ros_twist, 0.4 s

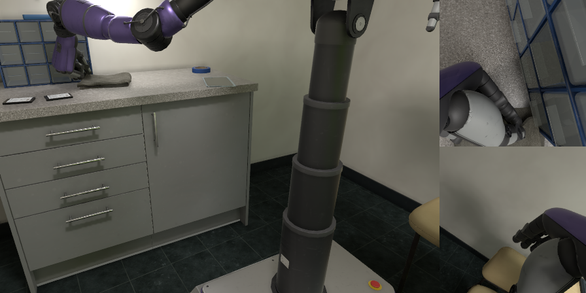R 661 75 1198, 0 0 -100, 100 0 0, 168, tips 26 -19 216, 37 182 218, 7 183 219, -22 184 213, -49 181 180. L -532 1070 964, 60 50 -63, 70 5 71, 0, tips 26 -67 218, 29 -92 220, 11 -77 112, -17 -71 100, -38 -72 91. Camera -663 -636 1231, 43 82 -39, 89 -46 0

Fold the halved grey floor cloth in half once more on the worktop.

right_twist: {linear: {x: 0.000, y: 0.000, z: 0.000}, angular: {x: 0.00, y: 0.00, z: 0.00}}
right_gripper: {position: 0.168}
right_thumb: {thumb_x: 0.000, thumb_y: 0.000, thumb_z: 0.000}
right_index: {index_x: 0.000, index_y: 0.000, index_z: 0.000}
right_middle: {middle_x: 0.000, middle_y: 0.000, middle_z: 0.000}
right_ring: {ring_x: 0.000, ring_y: 0.000, ring_z: 0.000}
right_little: {little_x: 0.000, little_y: 0.000, little_z: 0.000}
left_twist: {linear: {x: -0.028, y: 0.002, z: -0.003}, angular: {x: 0.00, y: 0.00, z: 0.00}}
left_gripper: {position: 0.000}
left_thumb: {thumb_x: 0.000, thumb_y: 0.000, thumb_z: 0.000}
left_index: {index_x: 0.000, index_y: 0.000, index_z: 0.000}
left_middle: {middle_x: 0.000, middle_y: -0.004, middle_z: -0.003}
left_ring: {ring_x: -0.002, ring_y: -0.007, ring_z: -0.005}
left_little: {little_x: -0.002, little_y: -0.002, little_z: -0.004}
